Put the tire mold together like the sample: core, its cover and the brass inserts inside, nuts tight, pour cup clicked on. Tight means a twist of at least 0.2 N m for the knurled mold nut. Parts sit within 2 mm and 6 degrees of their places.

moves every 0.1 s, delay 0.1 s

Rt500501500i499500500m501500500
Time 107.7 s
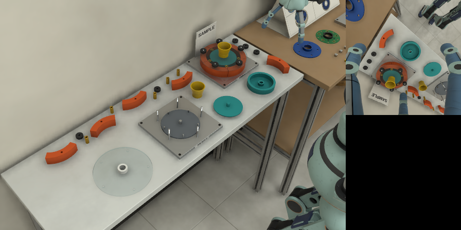C546 R605706560500600500439500421142t500418647i571541647m429541647e629606485

R499503499t500511500i491495500m509495500
R496507498t500509503i488493504m512493504
R493514497500501500500t500503500i497498500m503498500
R491522496t500500499i499499499m501499499
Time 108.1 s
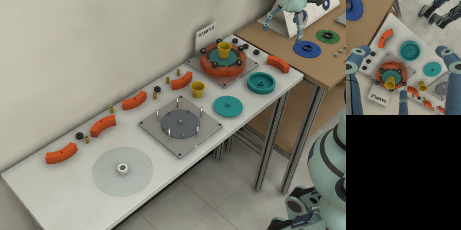C546 R604708560500600500439500421128t500427648i562536649m438536649e629607486

R488530495500501500500i501501498m499501498
R486535492500502500500t500502499i499500499m501500499
R485538491500502500500t500506501i493496501m507496501
R484538492500502501500t500519502i476486502m524486502
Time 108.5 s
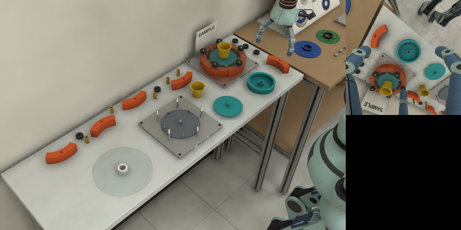C546 R598722557500600500437500422128t500427647i562536647m438536647e626609490

R485538493t500507501i492495501m508495501
R486539494500501500500t500495498i507504498m493504498
R488536495500501500500t500489498
R491531495
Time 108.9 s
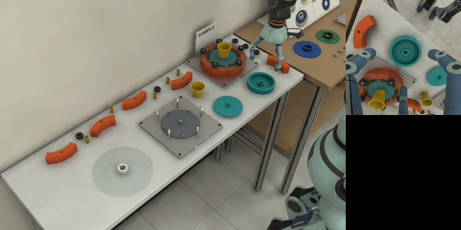C546 R592738554501600499435500424113t500433647i555532648m445532648e619613498

R494524496
R497515498
R498508499
R499503500
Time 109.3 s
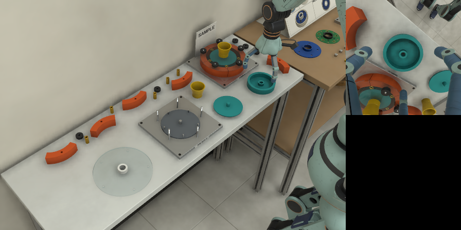C546 R590748553500600499435500424125t500429647i561535647m439535647e615618504

hold
hold
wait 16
R500502500
R500506500
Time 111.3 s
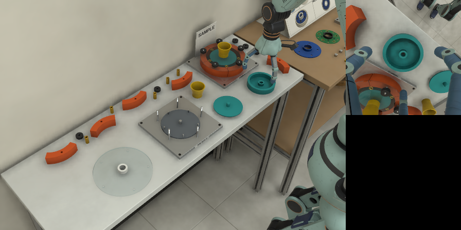C546 R589748553500600499435500424125t500429647i561535647m439535647e615618504

R501510500
R501513500
R501516500
R501518500
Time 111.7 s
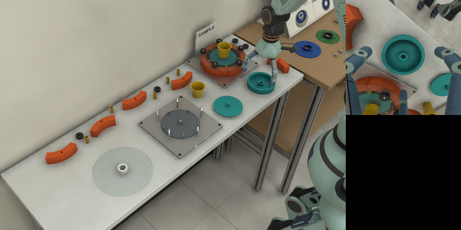C546 R590752553500600499435500424125t500429647i561535647m439535647e613620507

R501518500
R500517501501500500500
R500516500
R500513500
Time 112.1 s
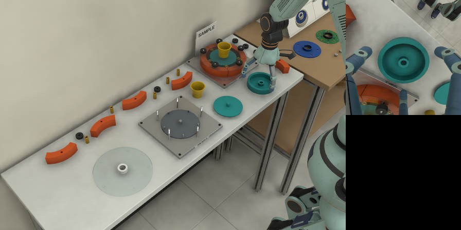C546 R590760553500600500435500424125t500429647i561535647m439535647e611624511

R500509500
R500506501
hold
R500501500
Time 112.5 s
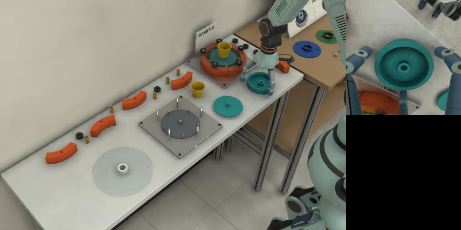C546 R590764553500600500435500424125t500429647i561535647m439535647e609626513

hold
hold
Rt500515500i490494500m510494500
hold
Ri490494500m510494500
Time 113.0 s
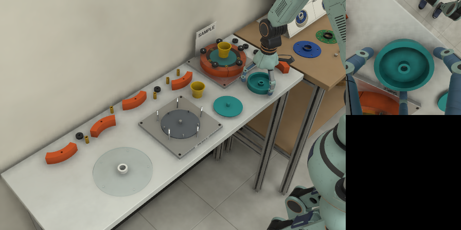C546 R590764553500600500435500424113t500437647i556533647m444533647e609627514

Rt500499500i500499500
Rt500496501i494496501m506496501
Rt500503501i486492501m513493501
Rt500510501i479489500m519489500
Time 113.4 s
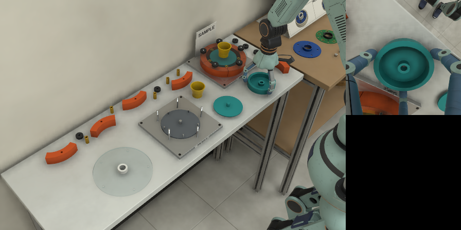C546 R590764553500600500435500424106t500438647i554530647m448529647e609627514

hold
Ri481491499m518492499
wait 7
R500497500
R500492500
R501485500
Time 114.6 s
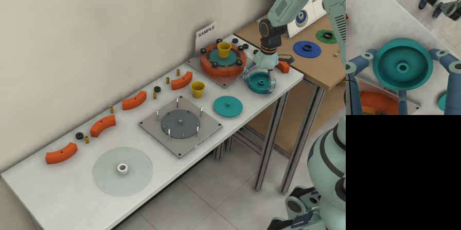C546 R590764553500600500435500424104t500438648i552528647m448528647e609626513

R500479499
R496473497
R491470494
R484469490
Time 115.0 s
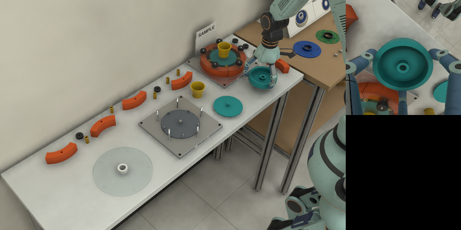C546 R589755553500600500435500424104t500438648i552528647m448528647e612621508

R479470486
R474474483
R471479482m519493499
R469486480
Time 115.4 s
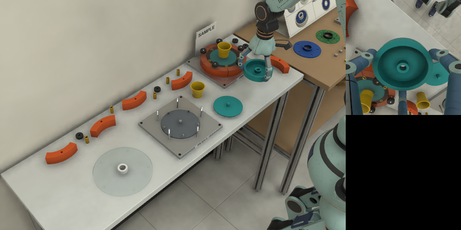C546 R581743547500600501435501424104t500438648i552528647m448528647e613616498

R469491478
R468496475
R466499474
R465500473
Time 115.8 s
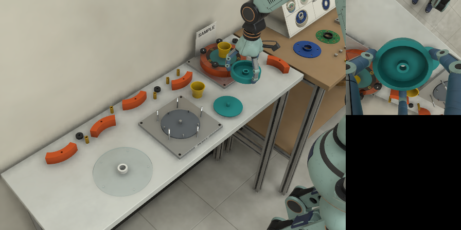C546 R567738538500600501435501424104t500438648i553528647m449528647e610614493

R464499473
R464499475
R465500477
R466500477
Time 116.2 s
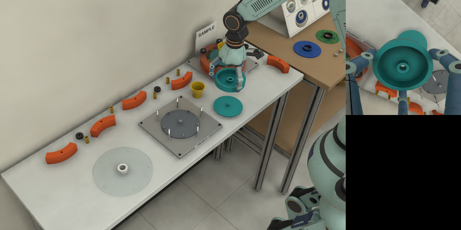C546 R552738526501600501435501424104t500438648i553528647m449528647e604616490

R467499476
R467499475
R468499475
R468500477
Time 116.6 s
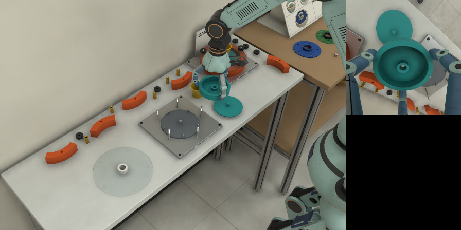C546 R537738516501600500435501424104t500438648i553528647m449528647e596619487

R467501477
R466504477
R467506477
R469507479
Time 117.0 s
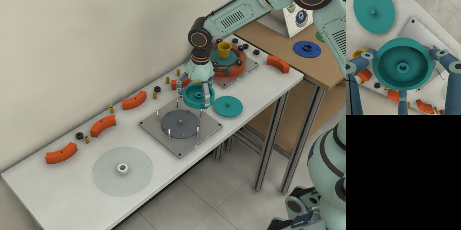C546 R524738507501600500435501424104t500438648i553528647m449528647e588624484

R474508482
R482507488
R488506493
R494503498
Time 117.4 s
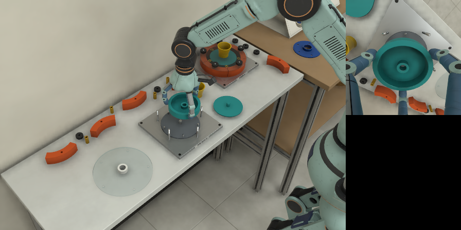C546 R511742498501600500435501424104t500438648i553528647m449528647e581630481

hold
hold
hold
R500502500
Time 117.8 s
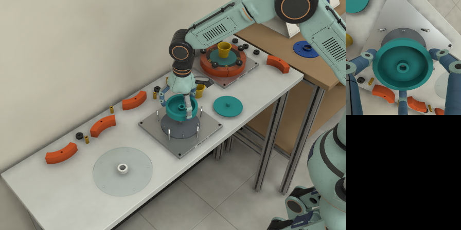C546 R510743498500600500435500424104t500438648i553528647m449528647e579631481

R499505500
R498510499
R498514499
R499517500
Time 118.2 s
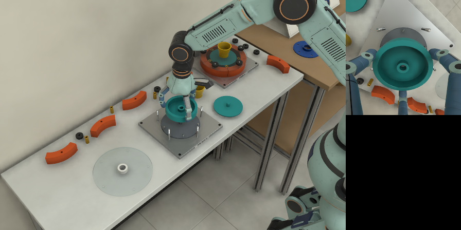C546 R509745497500600500435500424104t500438648i553528647m449528647e578632481

R499518500
R499517500
R500515500
R500510501
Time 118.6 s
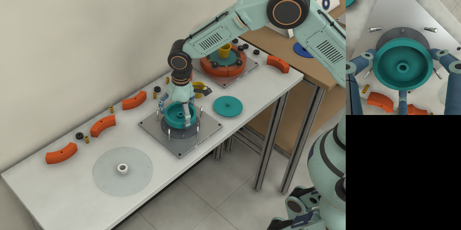C546 R509753497500600500435500424104t500438648i553528647m449528647e575636482

R500507501
hold
hold
hold
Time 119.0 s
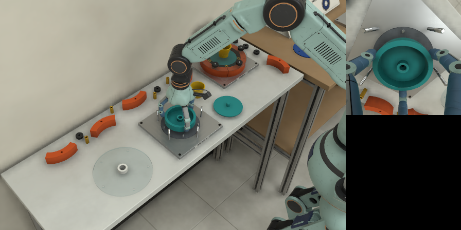C546 R509756498500600500435500424104t500438648i553528647m449528647e574638483

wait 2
R500500500
R500502500
R500503500
R499504500
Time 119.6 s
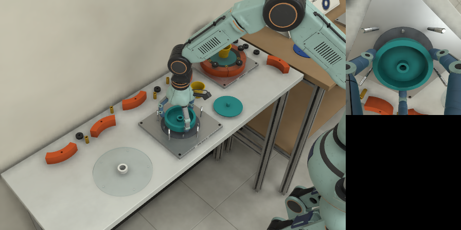C546 R509757498500600500435500424104t500438648i553528647m449528647e573638483

R499504500
R499505500i480493499m517493499
R499506500
R499505501
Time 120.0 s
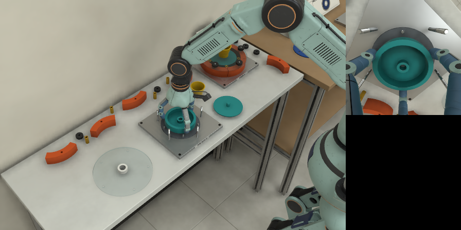C546 R509759498500600500435500424104t500438648i553528647m450528647e573639483

R500505501
R499505501
R499504501
R500500500
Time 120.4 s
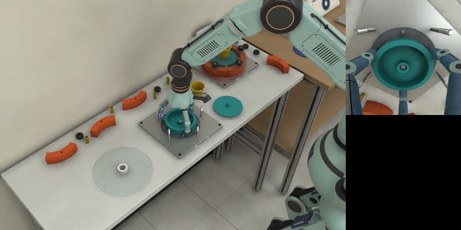C546 R509760498500600500435500424104t500438648i554528647m450528647e572640483

Ri479493499m516492499
R499500501
hold
hold
hold
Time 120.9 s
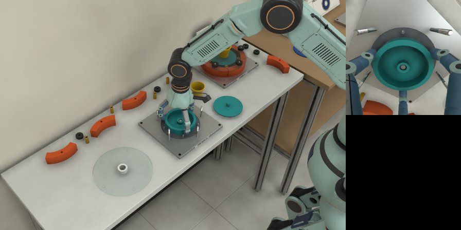C546 R509760498500600500435500424104t500439648i553529647m449528647e572640483

hold
hold
R500501501
R500502501
R499503501
R499503500m516491499
R500504500
R499500501
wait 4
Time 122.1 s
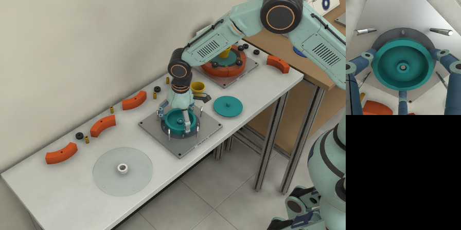C546 R509760498500600500435500424104t500438647i553529646m449528647e572640483

hold
Rt500505500i489496500m509495500
R499500501t500501500i499500500m501500500
R500499501t500498500i502501500m498501500
R501498500t500496500i503502500m497502500
R501498500t500495500i503502500m496502500
Rt500497500
R500499500
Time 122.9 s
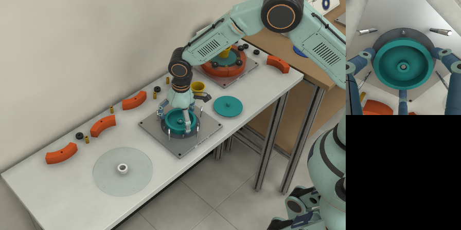C546 R509760498500600500435500424111t500434647i556531646m446530647e573639483

Rm498501500
Rm497501500
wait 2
R500498500m497502499
R500496500
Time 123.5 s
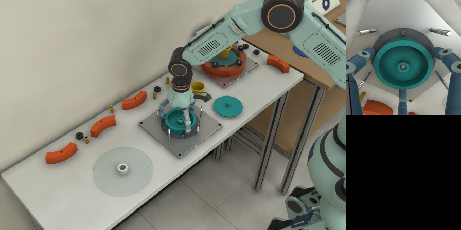C546 R509759498500600500435500424114t500433647i558531646m445530647e573639483

R500492500
R500487501
R500483501
R501481501m498502500
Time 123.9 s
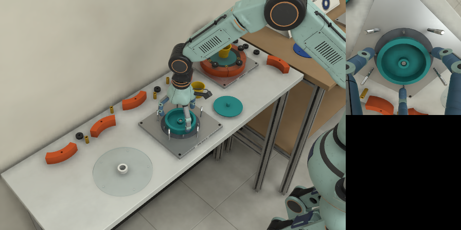C546 R509755498500600500435500424115t500433647i558531646m443531646e574637483

R503480501i500501500m500501500
R505480503t500501499i499501500
R507481506m501500500
R508482507m501500500
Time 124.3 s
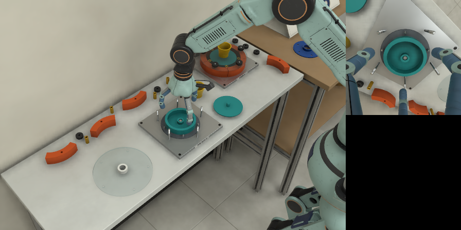C546 R511746499500600500435500424116t500434647i557532646m442532646e578633482

R508486506
R507491504
R504495502
R501498501
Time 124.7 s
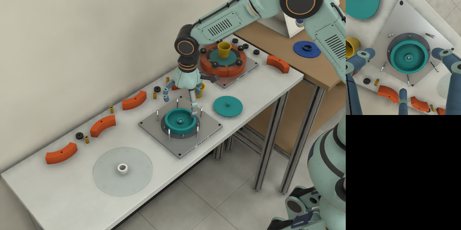C546 R514741501500600500435500424115t500434646i557532646m443533646e582628482

hold
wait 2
Rt500497501i502502501m498501501
Rt500492501i507504501m494504501
Rt500491501i511507501m489507501
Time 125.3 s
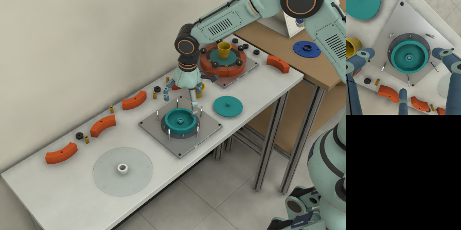C546 R514741501500600500435500424119t500433647i558533647m441533647e583628482

Rt500487500i511507500m489507500
Rt500492499i507504499
Rt500494499
hold
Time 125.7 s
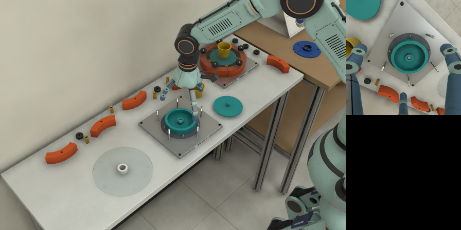C546 R514741501500600500435500424142t500419647i570541647m429541647e583628482

Rt500499500
R501500500t500506500i495497500m505497500
R504500502t500513500i489494500m510494500
R509500504i490494500m509495500
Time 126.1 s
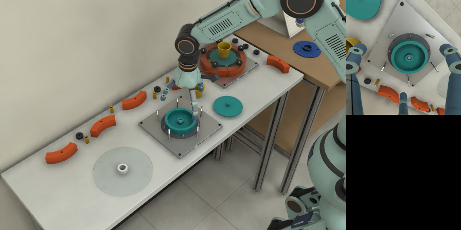C546 R514741501500600500435500424140t500421647i567539647m432539647e583628482

R516501508t500509499i490494499m509495499
R523502512t500506500i490494500m509495500
R531503514t500505500i490494500m509495500
R536503516t500505500i489494500m510494500
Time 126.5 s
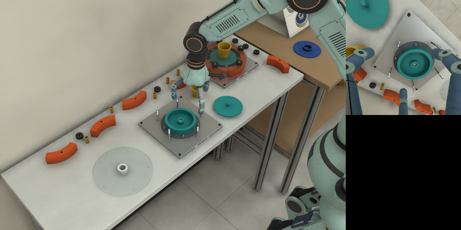C546 R522741505500600500435500424112t500434647i554531647m444532647e586626484

R536502516t500507500i490494500m509495500
R535502517t500508500i490494500m509495500
R533504517t500509500i489494497m510494500
R531508517t500509500i490494493m510494497
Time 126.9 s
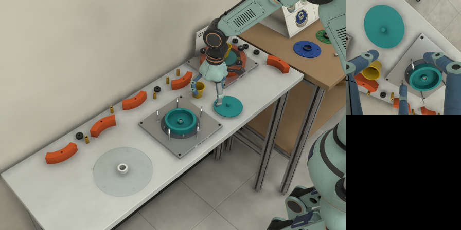C546 R536742512500600500435500424092t500441647i543525647m454527647e595620486

R529514515t500508500i489494488m510494493
R525520513t500508500i490494489m510494489
R520523511t500511495i490494493m510494489
R515523509t500512491i491495497m510494492
